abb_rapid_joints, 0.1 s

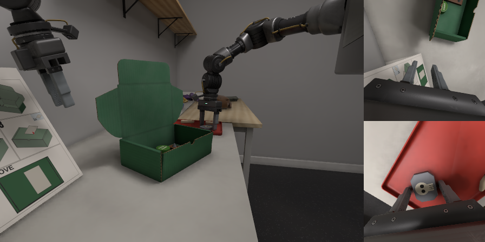R joints 92 35 -127 83 -51 8 -110, 562 -326 821, 1 8 -100, 94 -35 -2, 71. L joints 105 20 -131 52 -62 48 -151, 663 285 996, -7 -26 -96, -99 16 3, 36. Torso joints 758. Base. Camera 226 539 1052, 47 -85 -22, -87 -49 1
T_ROB_R: MoveAbsJ [91.9,35.0,-126.8,83.1,-50.9,8.3,-109.9], vmax, fine, tool0;
T_ROB_R: g_MoveTo 71.3;
T_ROB_L: MoveAbsJ [104.5,19.9,-131.5,51.6,-61.7,47.9,-151.2], vmax, fine, tool0;
T_ROB_L: g_MoveTo 36.4;
Set_torso [758.3];
Set_base [0.0,0.0,0.0];

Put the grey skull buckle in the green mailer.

T_ROB_R: MoveAbsJ [92.0,35.0,-126.7,83.2,-50.9,8.2,-109.8], vmax, fine, tool0;
T_ROB_R: g_MoveTo 66.3;
T_ROB_L: MoveAbsJ [104.6,20.0,-131.4,51.7,-61.7,47.8,-151.2], vmax, fine, tool0;
